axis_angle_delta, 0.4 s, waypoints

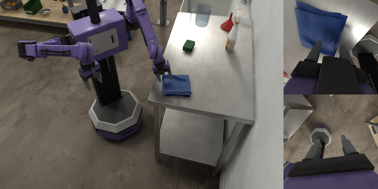R 487 -194 1121, 0 0 -100, 27 -96 0, 62. L 520 221 963, 14 24 -96, -50 -82 -28, 60. Camera 1306 -314 1951, -58 27 -77, 48 88 -5

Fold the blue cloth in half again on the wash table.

right position: 0.0 0.1 0.0
left position: 0.3 0.2 -3.9; rotation: 0.89 -0.44 -0.09 1.9
